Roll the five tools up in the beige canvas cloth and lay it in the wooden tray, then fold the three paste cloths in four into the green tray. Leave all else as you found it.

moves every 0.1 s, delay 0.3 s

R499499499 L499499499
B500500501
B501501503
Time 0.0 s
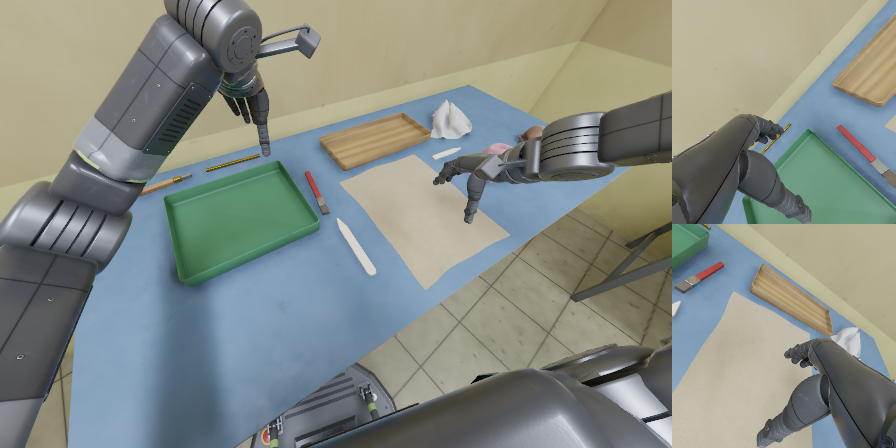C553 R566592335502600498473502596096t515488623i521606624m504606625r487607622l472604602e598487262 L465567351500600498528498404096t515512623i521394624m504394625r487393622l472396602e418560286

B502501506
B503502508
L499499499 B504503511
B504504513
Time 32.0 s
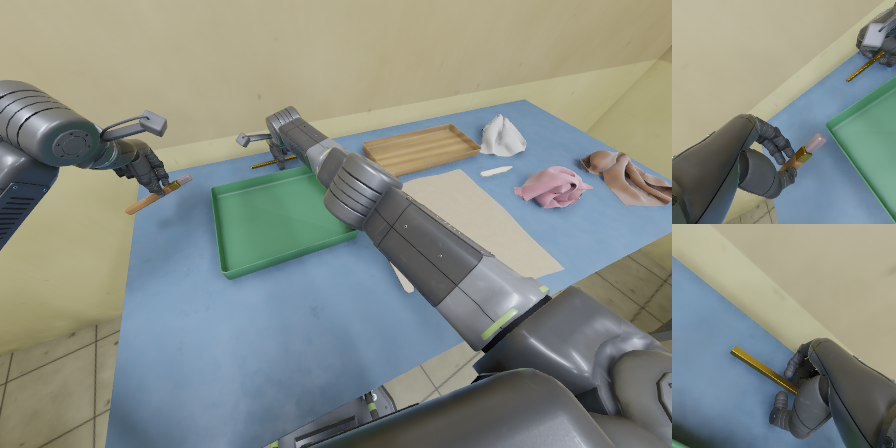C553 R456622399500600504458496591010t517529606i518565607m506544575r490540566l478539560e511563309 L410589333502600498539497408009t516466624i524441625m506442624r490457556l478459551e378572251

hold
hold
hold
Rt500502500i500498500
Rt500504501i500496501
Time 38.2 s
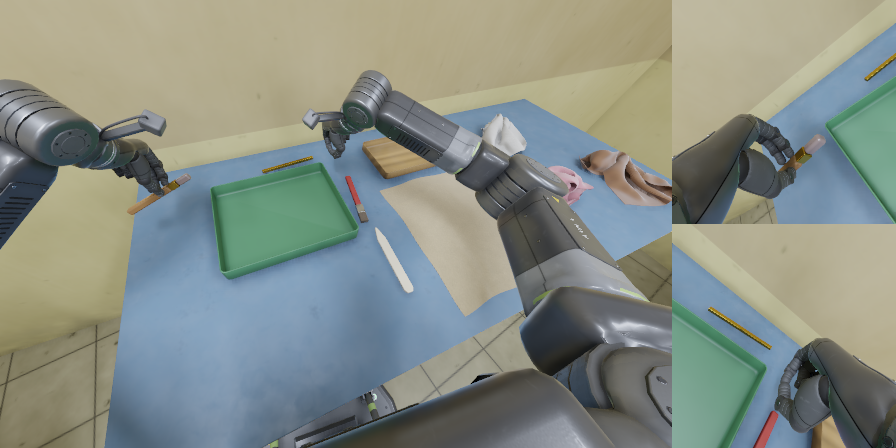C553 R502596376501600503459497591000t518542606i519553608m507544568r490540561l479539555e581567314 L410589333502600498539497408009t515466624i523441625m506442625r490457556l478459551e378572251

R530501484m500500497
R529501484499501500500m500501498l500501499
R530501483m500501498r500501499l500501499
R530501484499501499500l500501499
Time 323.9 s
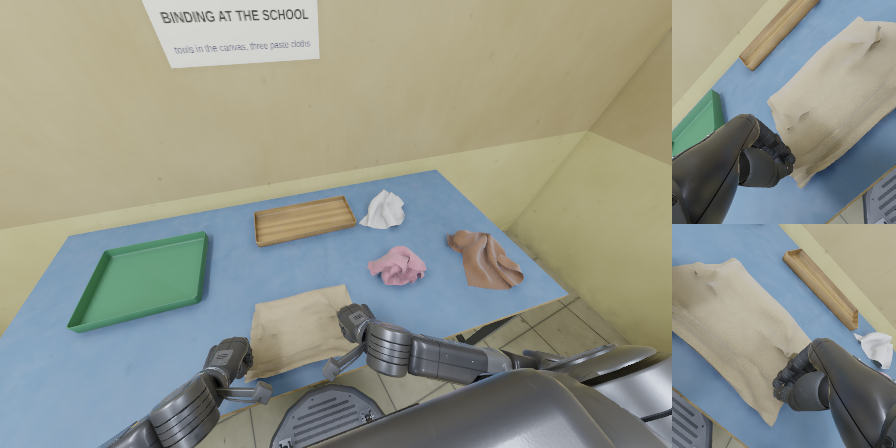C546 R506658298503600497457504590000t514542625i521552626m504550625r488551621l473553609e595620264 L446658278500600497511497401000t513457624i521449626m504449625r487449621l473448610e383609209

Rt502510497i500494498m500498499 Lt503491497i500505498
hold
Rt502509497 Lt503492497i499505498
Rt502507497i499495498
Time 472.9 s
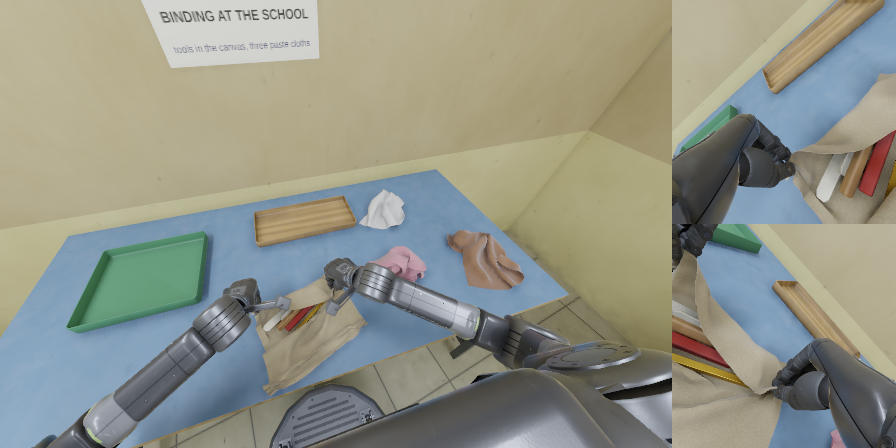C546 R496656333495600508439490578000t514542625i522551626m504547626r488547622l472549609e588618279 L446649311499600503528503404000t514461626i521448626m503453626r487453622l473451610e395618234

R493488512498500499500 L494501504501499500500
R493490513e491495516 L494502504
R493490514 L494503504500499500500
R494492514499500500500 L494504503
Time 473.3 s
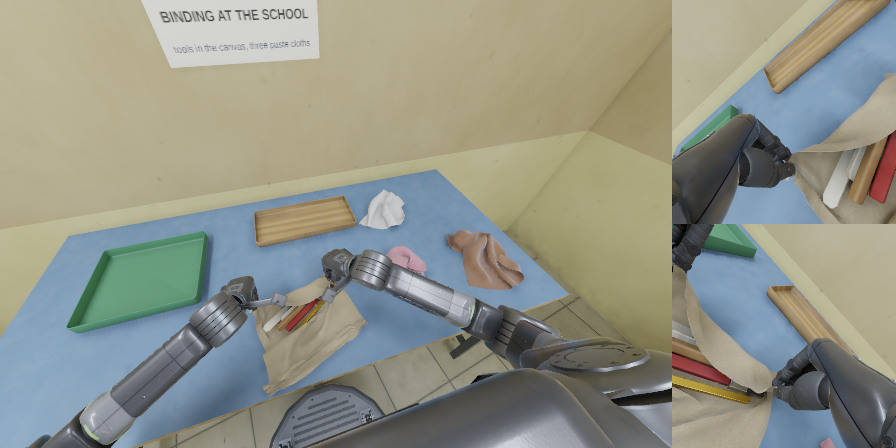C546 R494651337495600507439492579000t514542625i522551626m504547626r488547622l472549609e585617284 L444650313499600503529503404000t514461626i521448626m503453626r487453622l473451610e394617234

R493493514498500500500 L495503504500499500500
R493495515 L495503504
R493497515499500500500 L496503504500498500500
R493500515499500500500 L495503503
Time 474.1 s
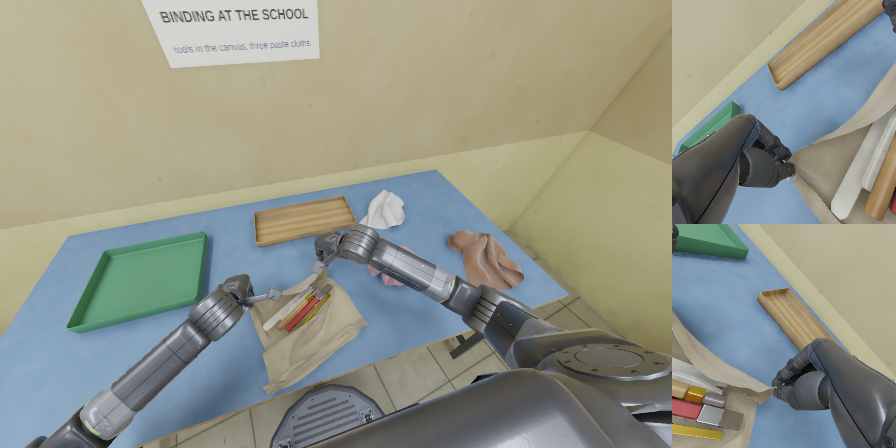C546 R489648348496600503439495579000t514542625i522551626m504547626r488547622l472549609e578615292 L440653316499600503531503405000t514461626i521448626m503453626r487453622l473451610e394617233

R493506513 L496503503500498500500
R493508513 L496504503
R494509512500500500500 L496504504500499500500
R495510512 L496504503500499500500
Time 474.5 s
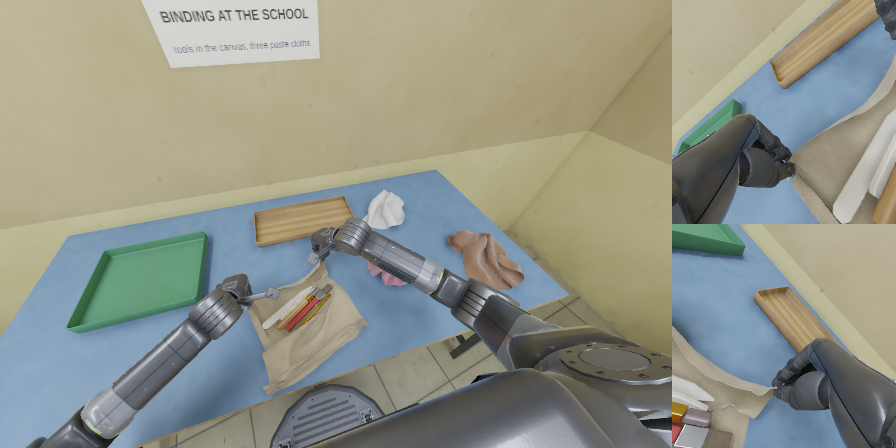C546 R486650355497600501438497579000t514542625i522551626m504547626r488547622l472549609e572614296 L438655318499600503534503406000t514461626i521448626m503453626r487453622l473451610e394617233

R495510512 L496504502
R495510511 L497503502500499500500
R495508509 L497503502501499500500
R497506506 L498502501501499500500
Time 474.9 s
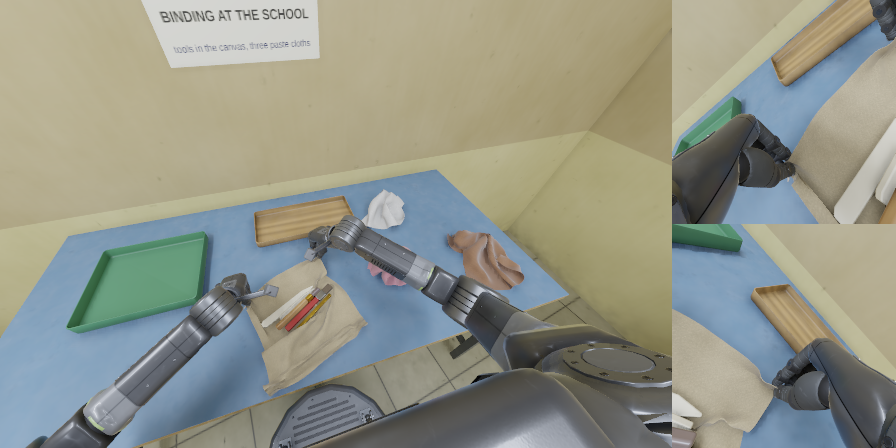C546 R483655360497600501438497579000t514542625i522551626m504547626r488547622l472549609e568614297 L436657319499600503535503406000t514461626i521448626m503453626r487453622l473451610e395617233

R498504504 L499502500500499500500
L499500500
L500499500
hold
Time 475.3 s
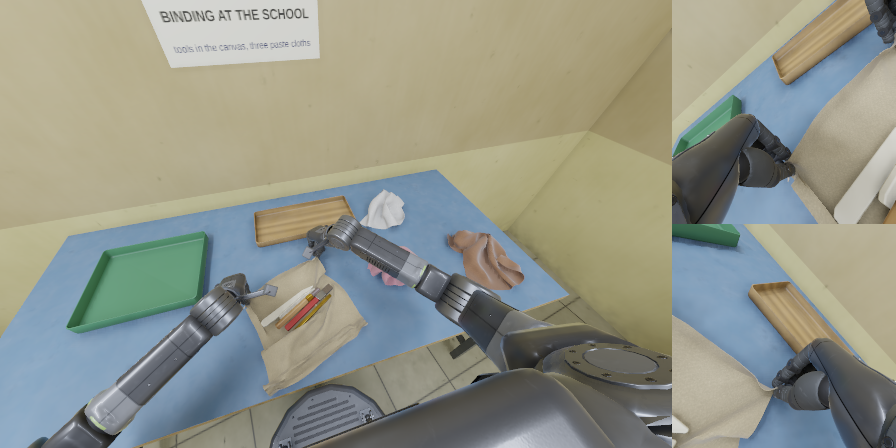C546 R482658363497600501438497579000t514542625i522551626m504547626r488547622l472549609e566614298 L435658320499600503536503407000t514461626i521448626m503453626r487453622l473451610e395617233

hold
hold
hold
R501499499
L501499499
R501499499
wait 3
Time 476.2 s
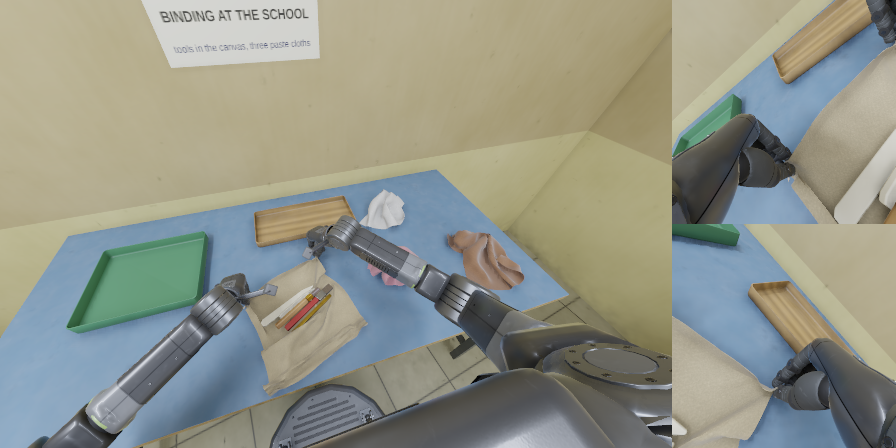C546 R482658363497600501438497579000t514542625i522551626m504547626r488547622l472549609e566614298 L435658320499600503537503407000t514461626i521448626m503453626r487453622l473451610e395617233

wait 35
R501499500500501500500 L499499501
R502499500 L498500504500501500500
R503500501500502499500 L497501509
R503502502500503499500 L496501511500501500500
R503502503500503499500 L495501512500501500500
R503502503501503500500 L495502512501502500500
R504501503501503500500 L496502512501502500500
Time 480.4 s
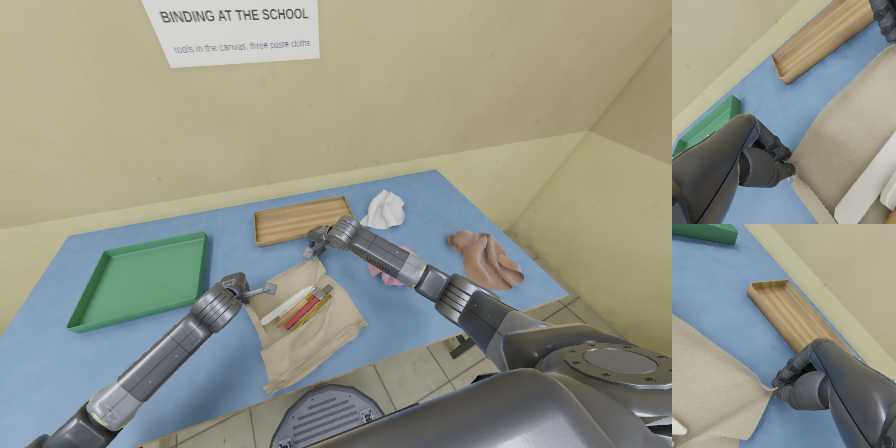C546 R483658363498600501440498580000t515542625i522551626m504547626r488547622l472549609e565615298 L434659322499600503536503407000t514461626i521448626m503453626r487453622l473451610e395617235

R505502502501503500500 L498501512501503500500e498496509
R505501503500503499500 L498500512500503500500
R505501504500503499500 L497500513500503501500
R505499505 L499500513500503500500
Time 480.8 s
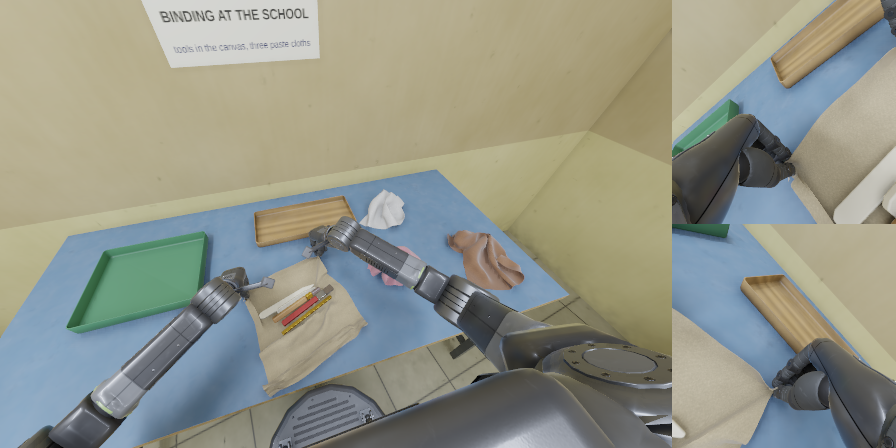C546 R484659365498600502443497582000t515542625i522551626m504547626r488547622l472549609e565615297 L433660327499600503534503406000t514461626i521448626m503453626r487453622l473451610e395616238

R506500504501503500500 L499500513500503500500
R506499503501503500500 L499500512500503500500
R506500502501503500500 L500500511500504501500
R506499503 L500500510
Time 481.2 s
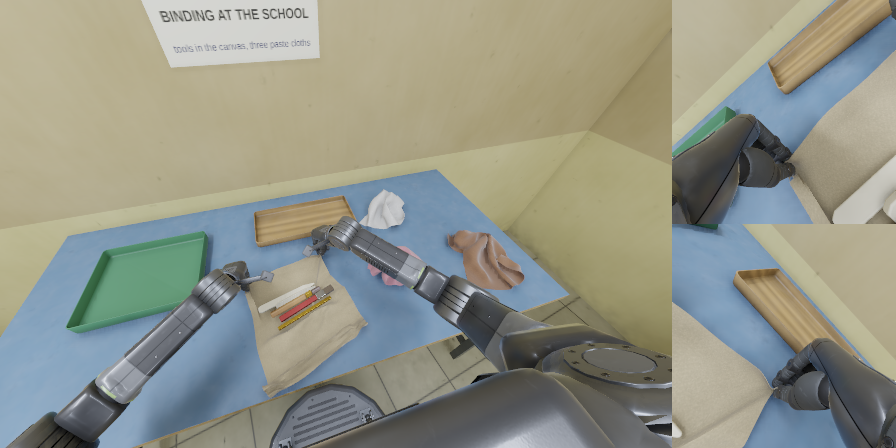C546 R486660367499600502446498584000t515542625i522551626m504547626r488547622l472549609e566615297 L432660332499600503529503404000t514461626i521448626m503453626r487453622l473451610e395615241

R505500502500502499500 L500499509501503500500
R503500502 L499499507
R501499501 L499498505500501500500
L500499502500501500500
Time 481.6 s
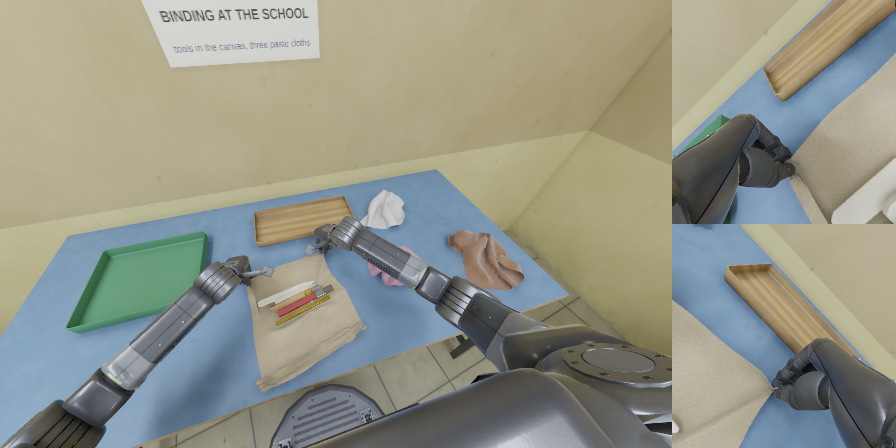C546 R488660368499600503449497586000t515542625i522551626m504547626r488547622l472549609e566615297 L432661336498600503526503403000t514461626i521448626m503453626r487453622l473451610e396614244

L500499500
R501499499 L500499499
hold
hold
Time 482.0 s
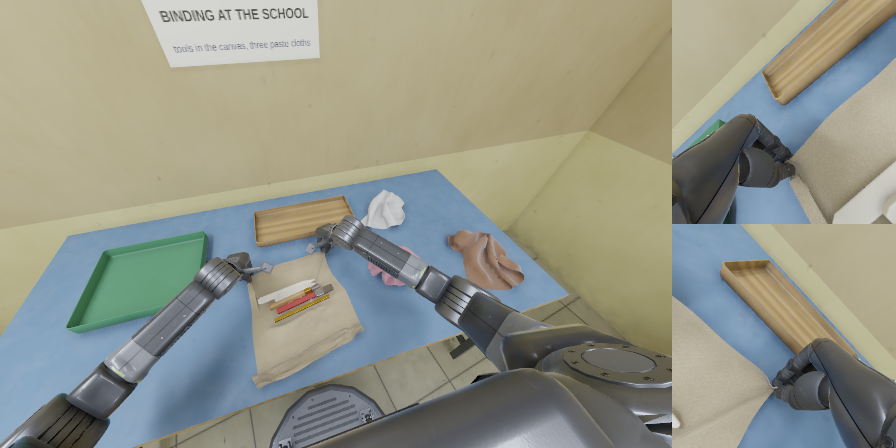C546 R489660369500600503450498587000t515542625i522551626m504547626r488547622l472549609e566615297 L431661339499600503523503403000t514461626i521448626m503453626r487453622l473451610e396614245

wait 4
R501498500 L501499501
R502499501501501500500 L501499504500501500500
R503499504 L501499508
R504500505 L500499510500502500500
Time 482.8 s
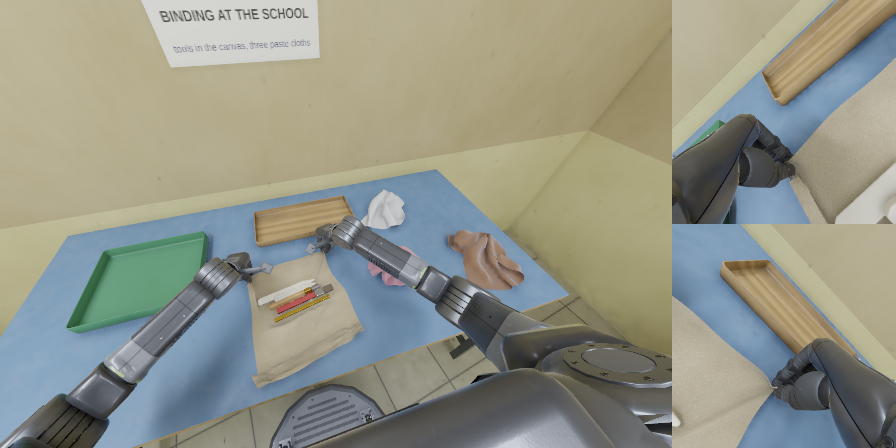C546 R489660369500600503450498587000t515542625i522551626m504547626r488547622l472549609e566615297 L431661339499600503523503403000t514461626i521448626m503453626r487453622l473451610e396613246

R504498506500501499500 L501498511500502501500
R505499505 L500498512500503501500
R504499505 L501498511
R504499505501501500500 L501499511500502500500
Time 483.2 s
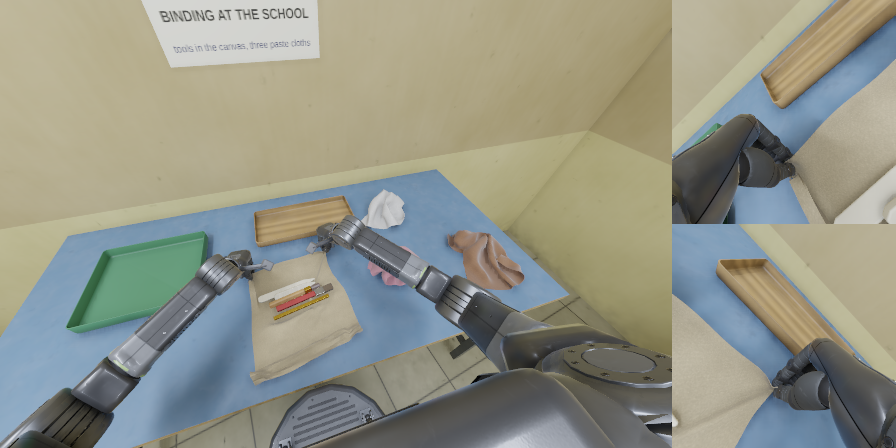C546 R490660370500600503451497587000t515542625i522551626m504547626r488547622l472549609e566615298 L432661342499600503521503402000t514461626i521448626m503453626r487453622l473451610e398613249

R504498505 L502498511501502500500
R504499505 L501499511
R504499506500501500500 L501499511500502500500
R503499506 L502499511
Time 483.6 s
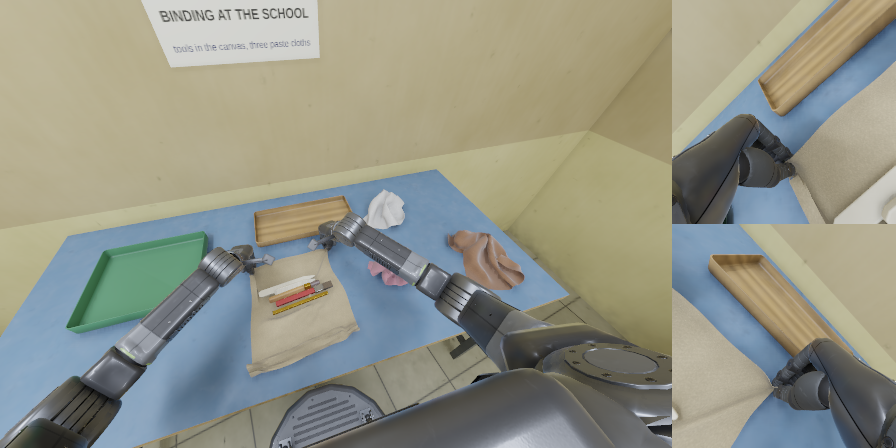C546 R491660373501600504452497588000t515542625i522551626m504547626r488547622l472549609e566614298 L432660347498600503518503402000t514461626i521448626m503453626r487453622l473451610e399612252

R502499505 L501499510500502500500
R502499503 L501499508
R502499502 L501499506
R502499502 L501499503
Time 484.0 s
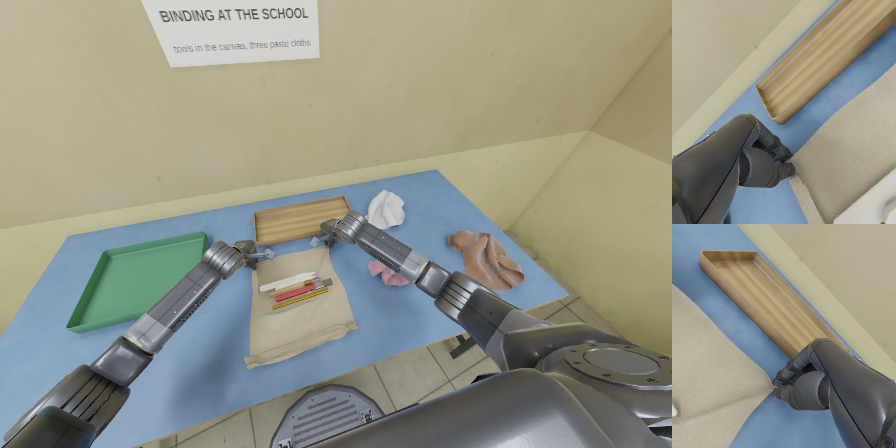C546 R493660375501600504453497588000t515542625i522551626m504547626r488547622l472549609e566614299 L432661352499600503516503401000t514461626i521448626m503453626r487453622l473451610e401611256

L501499501
hold
hold
hold
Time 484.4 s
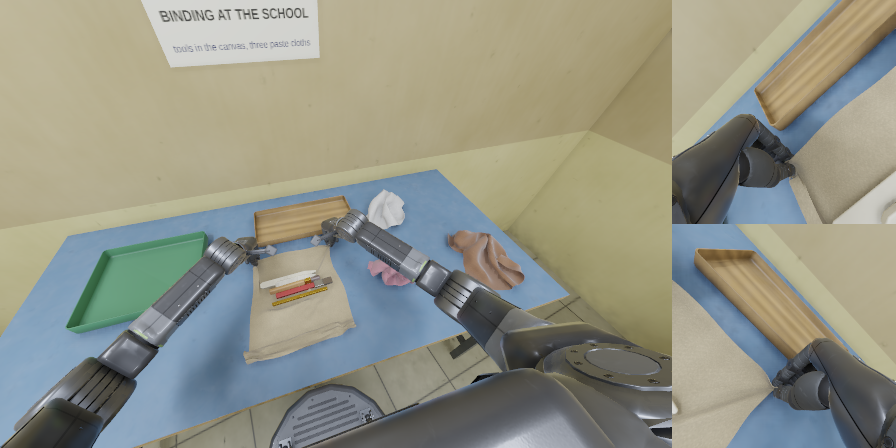C546 R493660376501600504453497588000t515542625i522551626m504547626r488547622l472549609e566613299 L433661354499600503515503401000t514461626i521448626m503453626r487453622l473451610e402611257

hold
Lt502486495m501503498
Lt501492497i500502499m501497499r499494500l499495500
Lt501505499i501490501m500485501r500487501l498489501
Lt501513499i500483501m500482500r500479500l500479500
Lt501515499i500482500r500483500l500482500
L500499499i500487499m501490499r500490499l501489499
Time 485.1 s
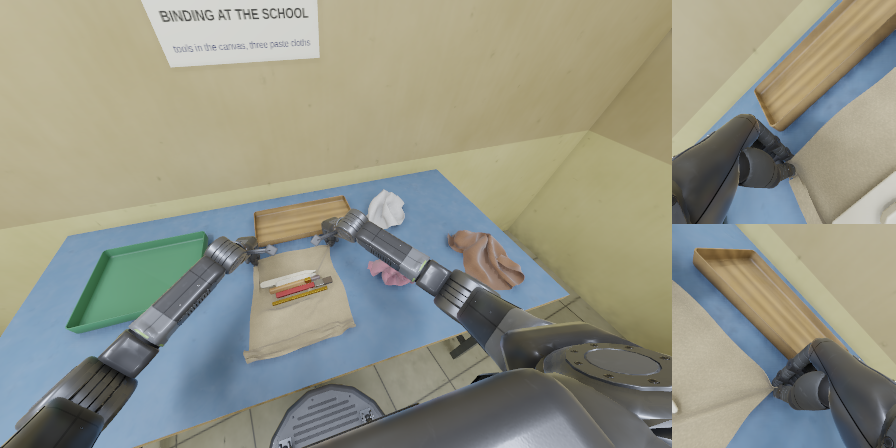C546 R493660376501600504453497588000t515542625i522551626m504547626r488547622l472549609e566613299 L433661354499600503515503401000t514461625i521448626m504451626r487450622l472449610e402611257

Lt500505500i500495498r500496500l501495499
hold
Lm500499500
hold
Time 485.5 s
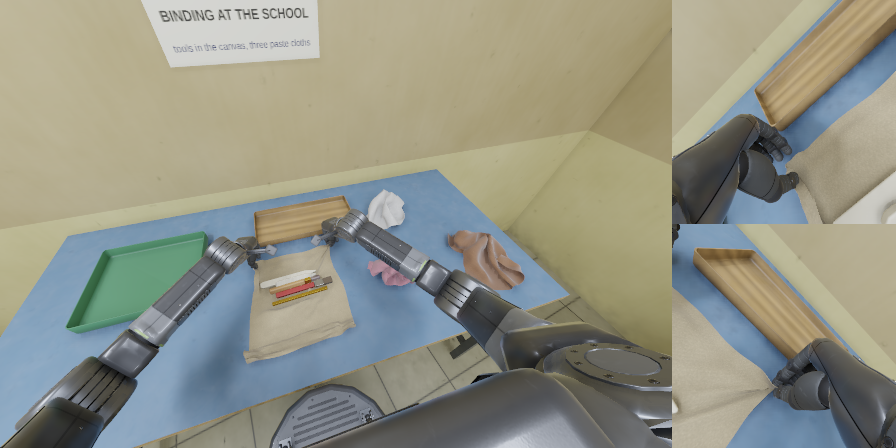C546 R493660376501600504453497588000t515542625i522551626m504547626r488547622l472549609e566613299 L433661354499600503515503401027t515475624i521432626m504434626r487432622l472430610e402611257

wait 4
L500495499501500500500t500505500i500495500m500494500r500494500l500495500
L501492498502500501500t500507500i500492500m500492500r500492500l500492500
L501487497503500501500i500493500
L502485496504500501500l500497500e494497497
L503484495504499501500
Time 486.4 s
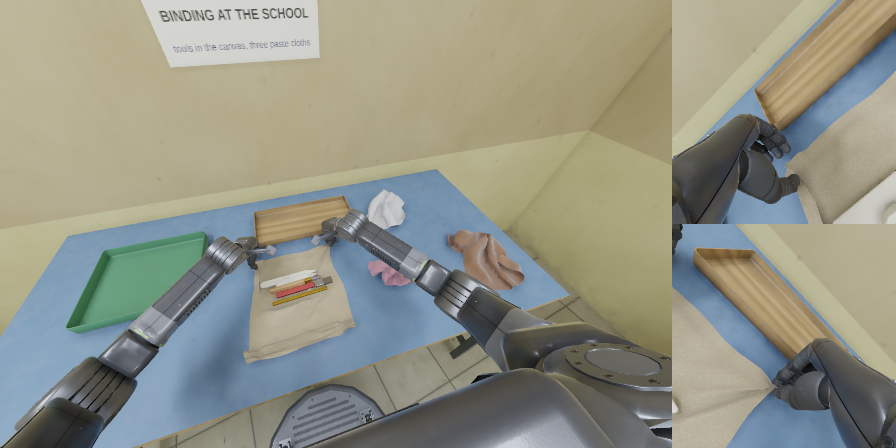C546 R493660376501600504453497588000t515542625i522551626m504547626r488547622l472549609e566613299 L433660354499600504515504401034t515478625i521428625m504428626r487428622l473426609e402611257

L505486493505498501500
L507489491505497501500
L508492490505497501500
L510495489505497501500
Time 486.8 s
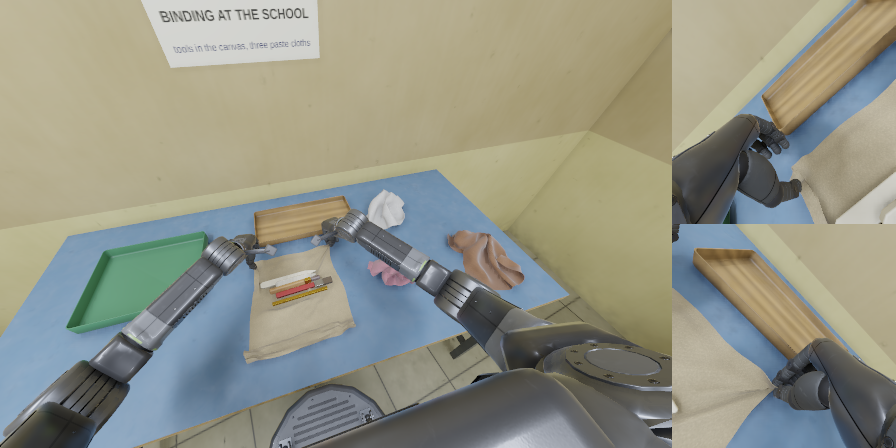C546 R493661376501600504453497588000t515542625i522551626m504547626r488547622l472549609e566613299 L434655353497600509516509402044t515483625i521423625m504423626r487423622l473421609e400611255

L510497488506496501500
L511499487506496501500
L511501486506496501500
L510503486505497501500
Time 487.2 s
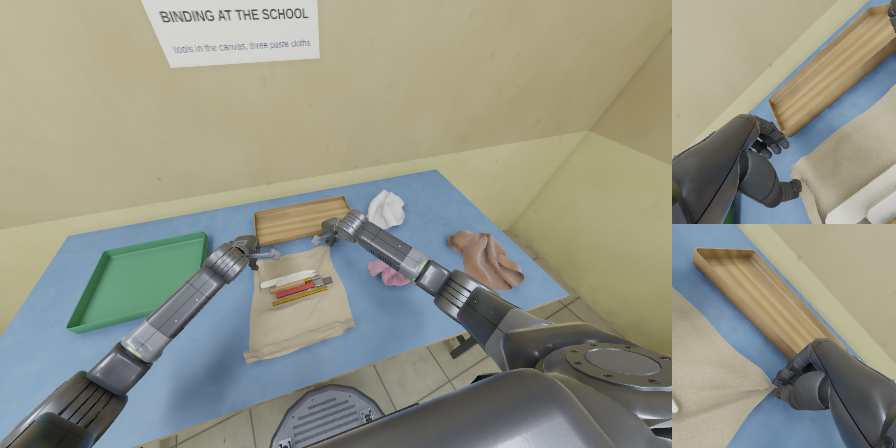C546 R493661376501600504453497588000t515542625i522551626m504547626r488547622l472549609e566613299 L437652350495599516520517403044t515483625i521423625m504423626r487423622l473421609e401614251

L509505487505497501500
L507508490505497500500
L506511491504498500500
L504511493
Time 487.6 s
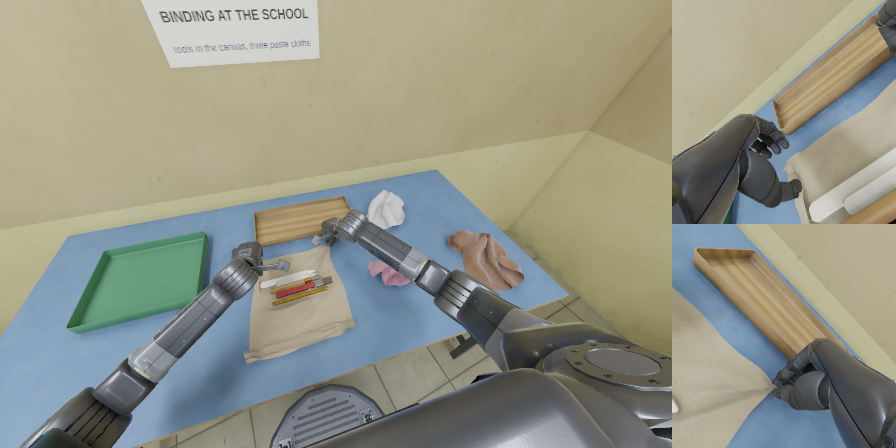C546 R493661376501600504453497588000t515542625i522551626m504547626r488547622l472549609e565613299 L441653345493597523525524406044t515483625i521423625m504423626r487423622l473421609e403618246

L502510496501499501500
L501507498
L501505499
L500502499
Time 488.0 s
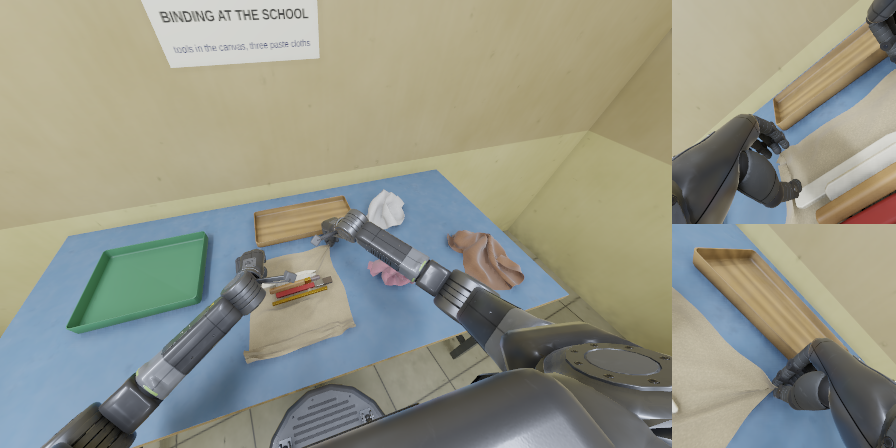C546 R493661376501600504453497588000t515542625i522551626m504547626r488547622l472549609e565613299 L443657342492596527527528408044t515483625i521423625m504423626r487423622l473421609e405621243

hold
Lt500501500
L500500499
hold
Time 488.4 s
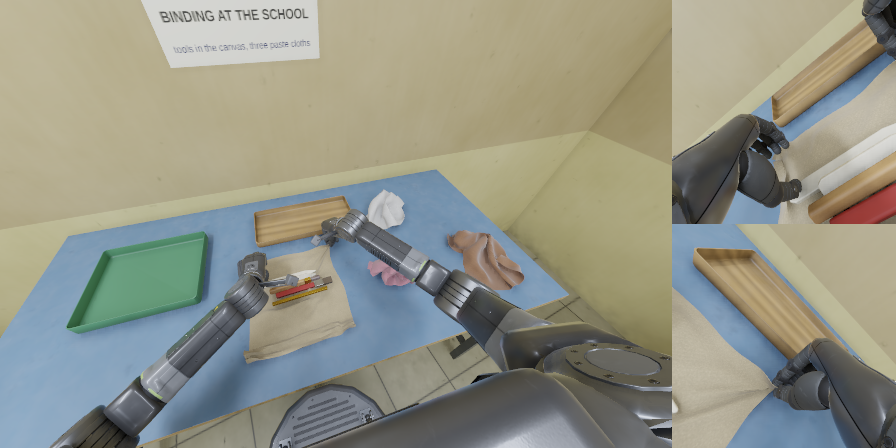C546 R493661376501600504453497588000t515542625i522551626m504547626r488547622l472549609e565613299 L443659342492596528527529408044t515483624i521423625m504423626r487423622l473421609e406621242

hold
hold
L502500500t499501500
L504500501e500499503
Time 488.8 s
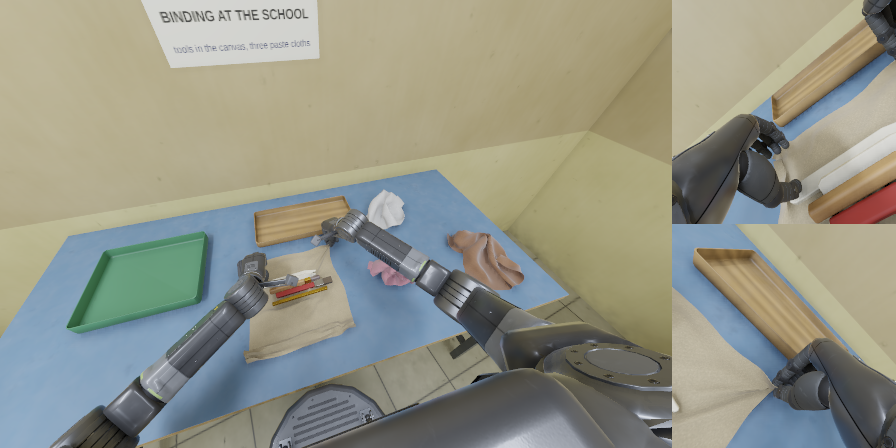C546 R493661376501600504453497588000t515542625i522551626m504547626r488547622l472549609e565613299 L443659342492596527527529408045t515483624i521423625m504423626r487423622l473421609e406621242

L506500502
L508499502
L508500502t501501500
L507500501501500500500
L505500501
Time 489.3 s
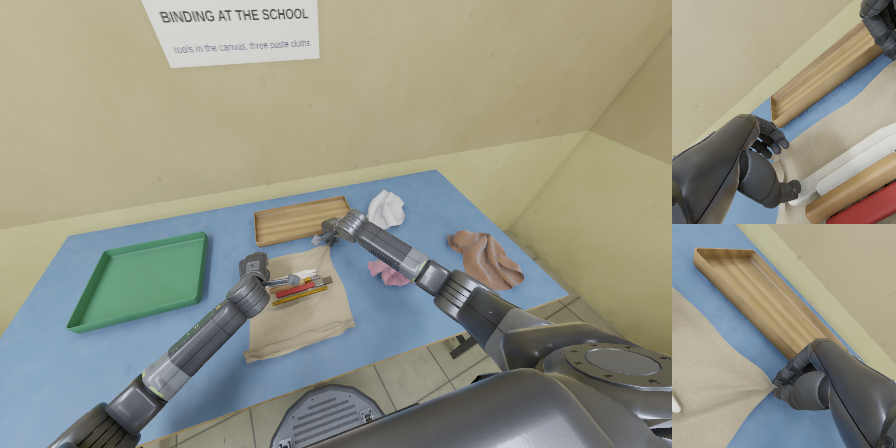C546 R493661376501600504453497588000t515542625i522551626m504547626r488547622l472549609e565613299 L444659343492596527527529408045t514483624i521423625m504423626r487423622l473421609e406621244

L504500501t502501500
hold
Lt502502501
hold
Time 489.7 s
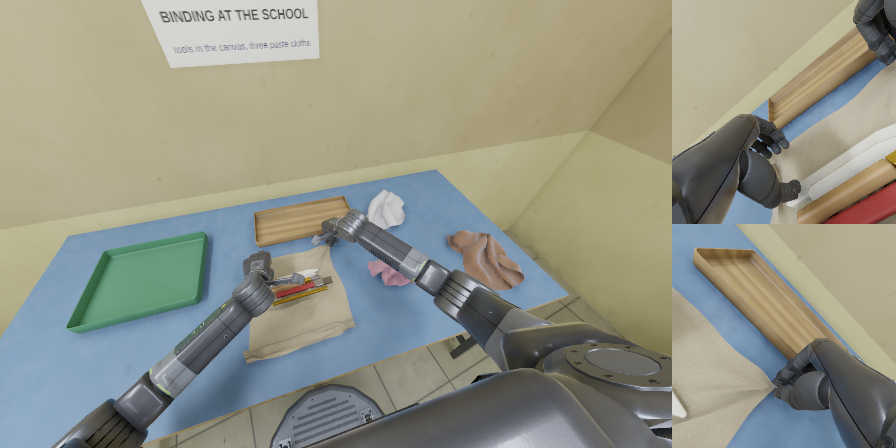C546 R493661376501600504453497588000t515542625i522551626m504547626r488547622l472549609e565613299 L447659343492596528527529408044t514483624i521423625m504423626r487423622l473421609e408622245

hold
L500500499t501502500
hold
hold
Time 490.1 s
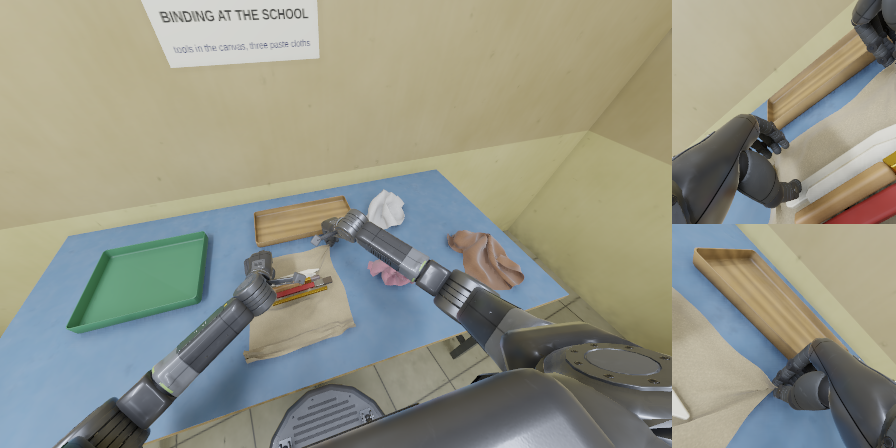C546 R493661376501600504453497588000t515542625i522551626m504547626r488547622l472549609e565613299 L447659344492596528527529408045t515483625i521423625m504423626r487423622l473421609e408622245

hold
Lt500502500
hold
Lt499503500
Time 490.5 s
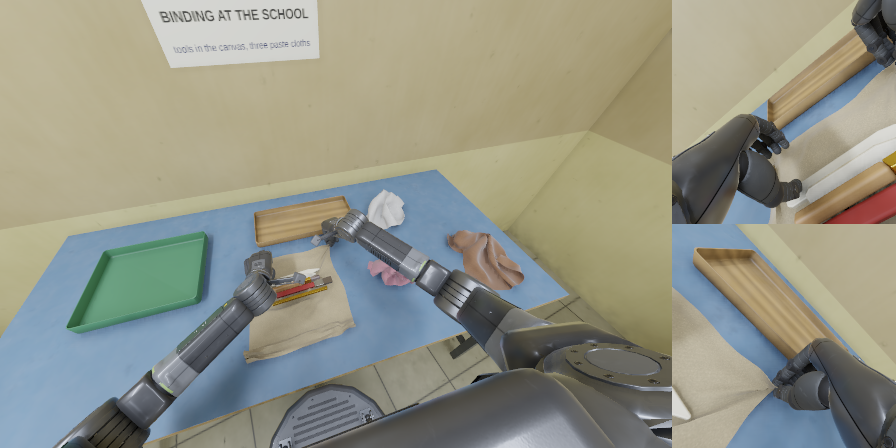C546 R493661376501600504453497588000t515542625i522551626m504547626r488547622l472549609e565613299 L447659344492596528527529408045t516483624i521423625m504423626r487423622l473421609e408622245

hold
hold
hold
L501498498
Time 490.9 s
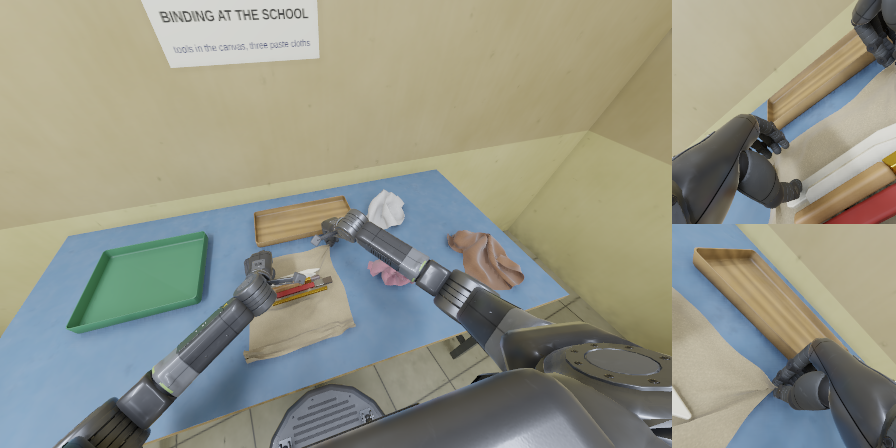C546 R493661376501600504453497588000t515542625i522551626m504547626r488547622l472549609e565613299 L447659344492596528527529408045t516483624i521423625m504423626r487423622l473421609e408622245

L502495498t499502501
L503492497
L504489496t499499500
L505489495t500498500
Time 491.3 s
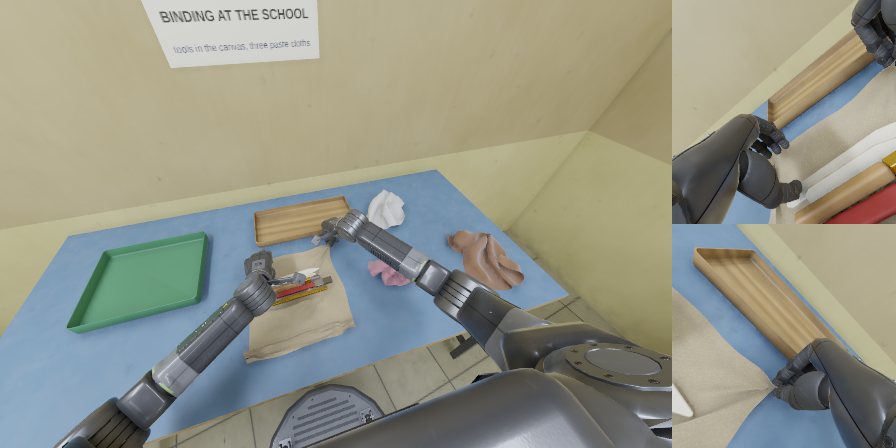C546 R493661376501600504453497588000t515542625i522551626m504547626r488547622l472549609e565613299 L447659343492596528527529408047t515485624i521423625m504423626r487423622l473421609e408622245

L506491495
L508493494t500499500
L509495493
L510497493
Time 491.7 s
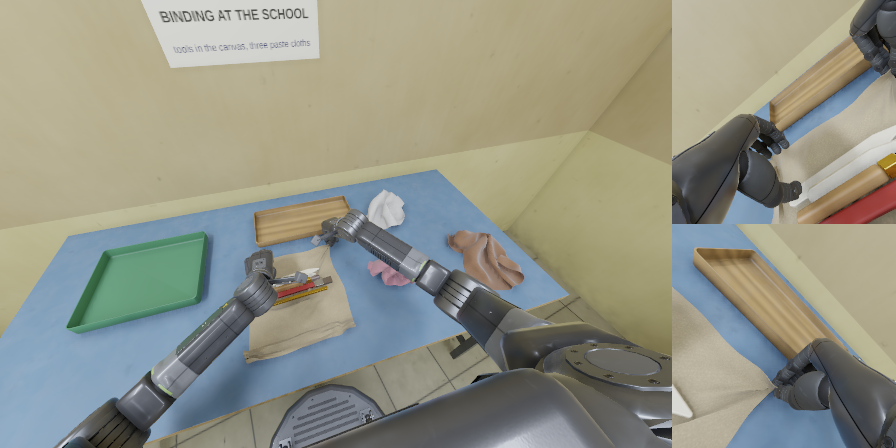C546 R493661376501600504453497588000t515542625i522551626m504547626r488547622l472549609e565613299 L449655342492596528527529408046t515484625i521423625m504423626r487423622l473421609e409622245

L510498493
L511499493
L511500492
L511500492
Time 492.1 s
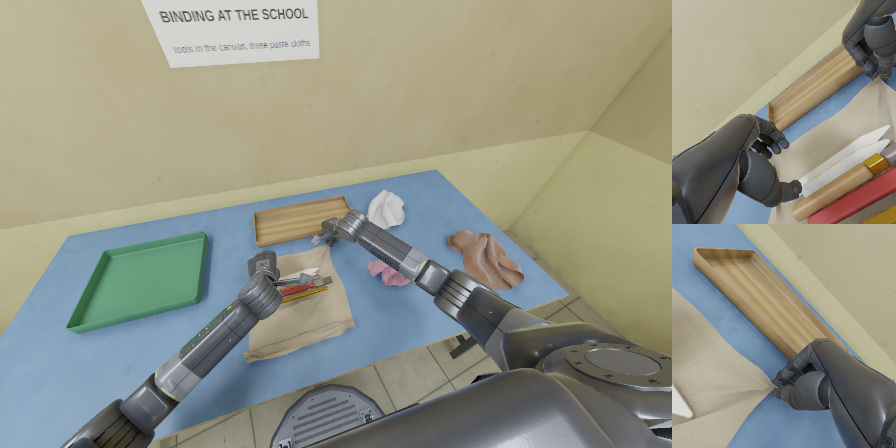C546 R493661376501600504453497588000t515542625i522551626m504547626r488547622l472549609e565613299 L453654340492596528527529408045t515484625i521423625m504423626r487423622l473421609e410623244

L510500492
L509501493e503501500
L509502494
L507504495
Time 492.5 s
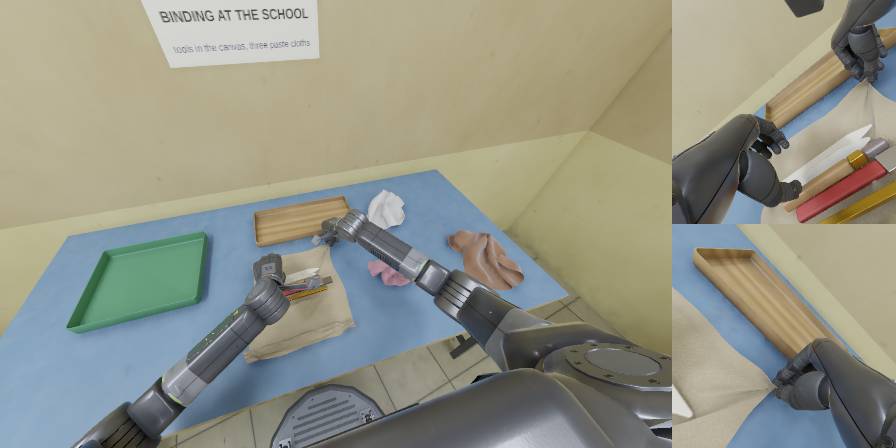C546 R493661376501600504453497588000t515542625i522551626m504547626r488547622l472549609e565613299 L457655337492596528527529408045t515484625i521423625m504423626r487423622l473421609e413624243

R500499499 L506505495
L504506496
L502506497
L501504498
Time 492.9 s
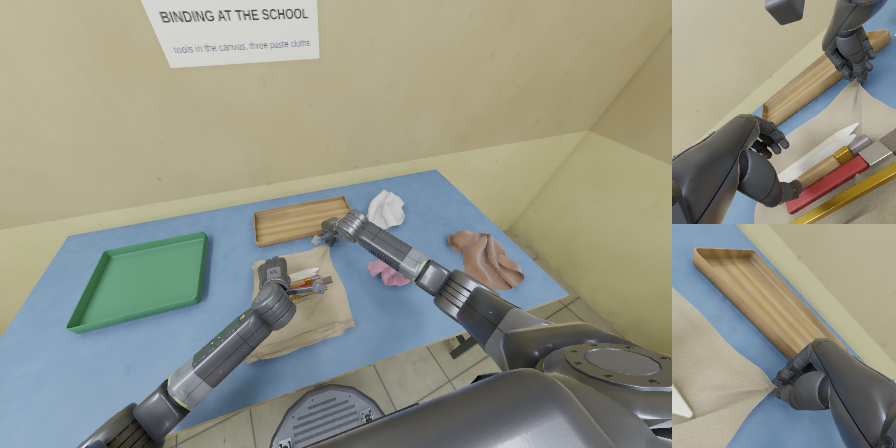C546 R493661376501600504453497588000t515542625i522551626m504547626r488547622l472549609e565613299 L460656335491596528527529408045t515484625i521423625m504423626r487423622l473421609e414625243

L500502499
L500501499
hold
hold
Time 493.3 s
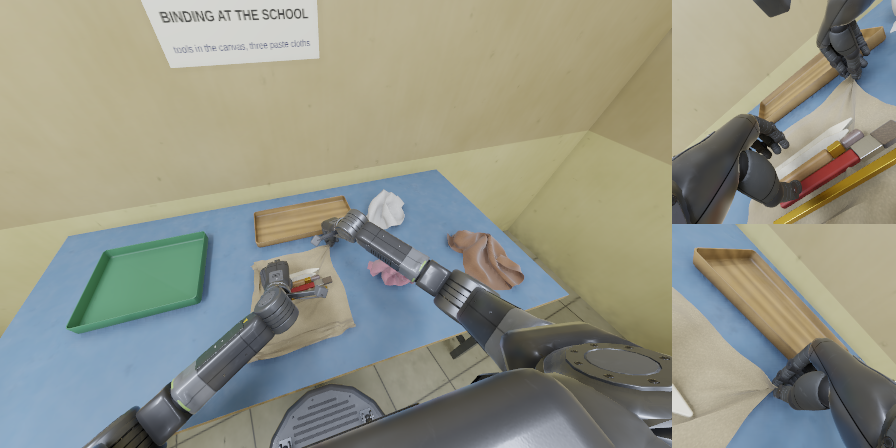C546 R493661376501600504453497588000t515542625i522551626m504547626r488547622l472549609e565613299 L461658335492596528527529408045t515483625i521423625m504423626r487423622l473421609e415626242

hold
hold
Lt501501499
hold
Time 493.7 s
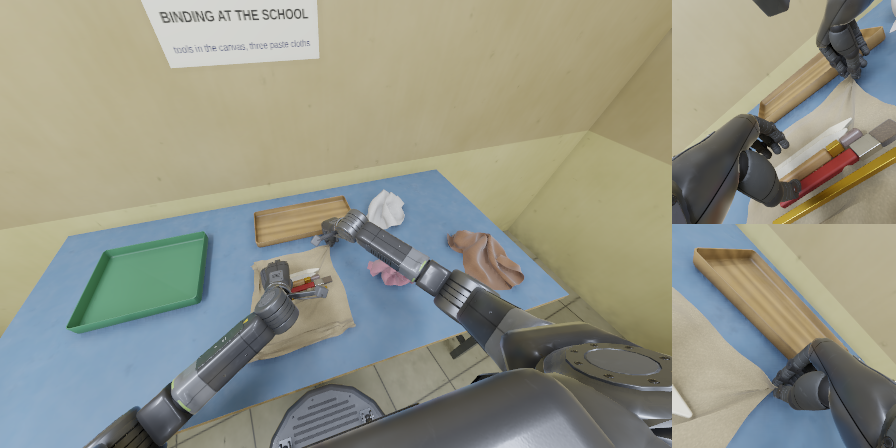C546 R493661376501600504453497588000t515542625i522551626m504547626r488547622l472549609e565613299 L461659334492596528527529408044t515482625i521423625m504423626r487423622l473421609e415626242

Lt501502500
Lt500502500
L498499499
L496500498
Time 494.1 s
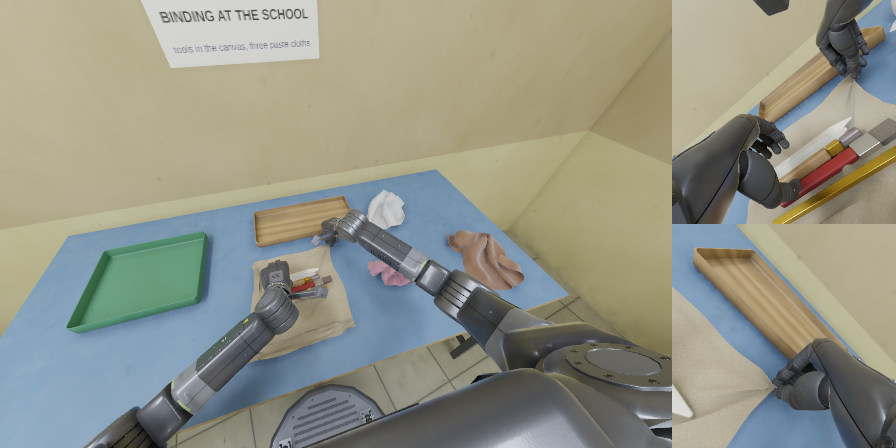C546 R493661376501600504453497588000t515542625i522551626m504547626r488547622l472549609e565613299 L461659334492596528527529408044t515482624i521423625m504423626r487423622l473421609e415626242

L493500497
L492500496
L491499496t499502501
L492499497
